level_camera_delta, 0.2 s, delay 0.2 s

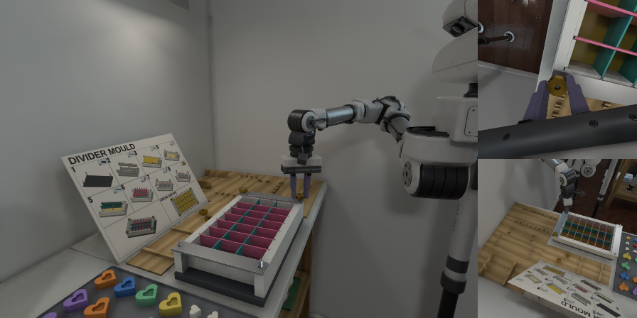R 179 302 754, 0 100 0, -100 0 -5, 27. Base. Camera 397, -1 24 97, 100 3 0

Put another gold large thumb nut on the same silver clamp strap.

R499500500500542500494
